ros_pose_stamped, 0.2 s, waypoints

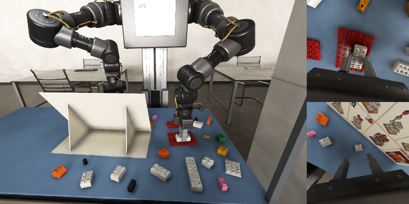R 276 -218 132, 0 0 -100, 70 -71 -1, 52. L 442 112 28, -1 0 -100, 100 8 -1, 30. Base. Camera 996 -26 436, -92 1 -38, 2 100 -2
right_pose: {position: {x: 0.2758, y: -0.2182, z: 0.1322}, orientation: {x: -0.925, y: -0.381, z: 0.001, w: 0.003}}
right_gripper: {position: 0.0520}
left_pose: {position: {x: 0.4416, y: 0.1120, z: 0.0275}, orientation: {x: -0.680, y: -0.733, z: 0.003, w: 0.002}}
left_gripper: {position: 0.0303}
base: {forward: 0.0000, left: 0.0000, turn_left: 0.000}

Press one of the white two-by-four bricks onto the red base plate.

right_pose: {position: {x: 0.2762, y: -0.2182, z: 0.1320}, orientation: {x: -0.925, y: -0.381, z: 0.001, w: 0.003}}
left_pose: {position: {x: 0.4417, y: 0.1119, z: 0.0228}, orientation: {x: -0.680, y: -0.734, z: 0.004, w: 0.002}}
left_gripper: {position: 0.0003}
base: {forward: -0.0001, left: 0.0000, turn_left: 0.001}
